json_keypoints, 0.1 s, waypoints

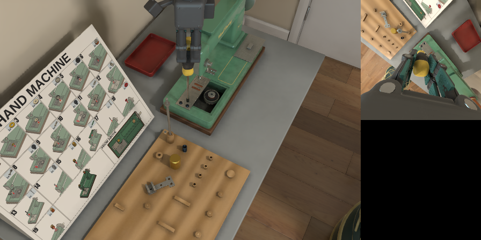R 890 35 259, 0 1 -100, 29 -96 -1, 28. Base. Camera 727 605 840, 17 -54 -82, -96 -29 -1
{"arm": {"points": [890.4, 33.1, 378.6, 883.1, 57.7, 258.9, 896.9, 11.5, 258.3]}, "base": [0.0, 0.0, 0.000]}

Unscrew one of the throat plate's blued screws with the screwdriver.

{"arm": {"points": [890.0, 33.0, 378.6, 886.2, 43.1, 258.7, 892.1, 24.0, 258.6]}, "base": [0.0, 0.0, -0.001]}
